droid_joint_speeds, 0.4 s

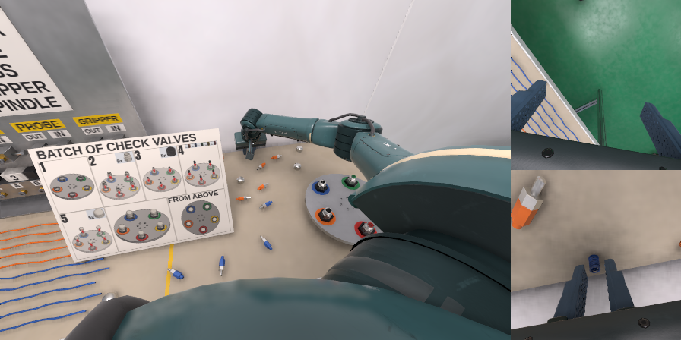R joints 63 44 -74 67 -125 62 -130, 625 -373 30, 39 -16 -91, 37 93 0, 22. L joints 102 107 -78 132 -76 110 -129, 237 424 265, 0 0 -100, -42 91 0, 110. Torso joints 453. Base. Head -34 45. Camera 97 -46 534, 59 -40 -70, -56 -83 0

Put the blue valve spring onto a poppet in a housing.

[-0.01, -0.04, -0.01, -0.09, 0.00, -0.05, -0.03, 0.80, 0.00, 0.00, 0.00, 0.00, 0.00, 0.00, 0.00, 0.00, 0.000, 0.000, 0.000, 0.000, 0.00, 0.00]
